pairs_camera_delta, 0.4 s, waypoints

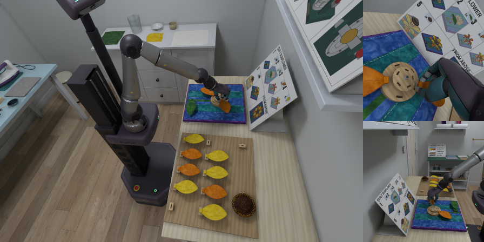R 238 -125 1104, 16 67 73, 97 -23 0, 4, tips 15 32 124, 16 59 125, 7 44 64, -10 42 57, -21 41 52. Base. Camera 883, -11 -62 -78

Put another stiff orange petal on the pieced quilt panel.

position x=+0 y=+7 z=+3 rotation rx=-1.1 ry=+0.9 rz=+0.2 grip=-4 thumb thumb_x=+1 thumb_y=+7 thumb_z=-2 index index_x=+1 index_y=-6 index_z=-2 middle middle_x=+0 middle_y=+0 middle_z=+0 ring ring_x=+0 ring_y=+0 ring_z=+0 little little_x=+0 little_y=+0 little_z=+0 | base forward=+0 left=+0 turn_left=+0.0
